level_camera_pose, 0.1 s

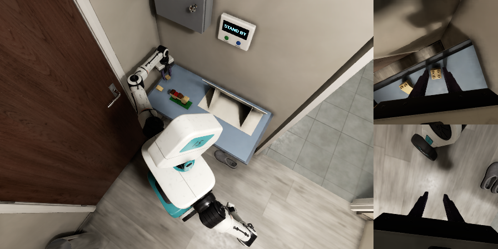R 258 1688 -13, 0 100 0, 43 0 91, 50. L -177 1237 934, 0 100 0, 77 0 64, 46. Base. Camera 2128, -2 92 40, 100 2 0
R564922247500600500543500591050 L456809484500600500577500564046 B500500500

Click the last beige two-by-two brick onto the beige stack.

L456809484500600500577500564006
